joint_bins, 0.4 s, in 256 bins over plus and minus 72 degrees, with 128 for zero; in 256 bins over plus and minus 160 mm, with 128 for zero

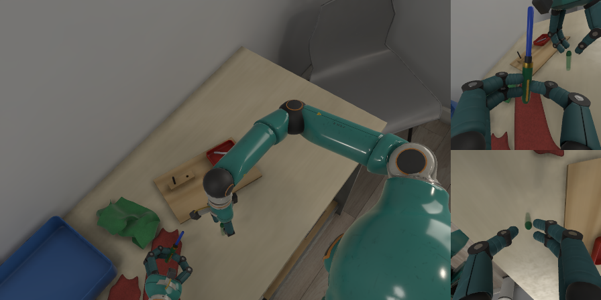R joints 101 35 -62 98 -98 99 -62, 469 3 850, 0 0 -100, 82 -58 0, 24, tips 0 -21 145, 12 20 147, -12 20 146. L joints 39 41 5 110 -91 64 -156, 539 153 891, 41 -85 -34, -88 -27 -40, 7, tips 0 13 129, 12 -11 130, -12 -11 130. Torso joints 390. Base. Camera 182 417 2010, 29 -46 -84, -88 -48 -4

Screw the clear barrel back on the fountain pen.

123 127 124 127 123 123 127 48 128 128 128 128 128 128 128 128 128 128 128 128 128 128 128 128 0 128 128 128 128 128 128 128 128 128 128 128 128 128
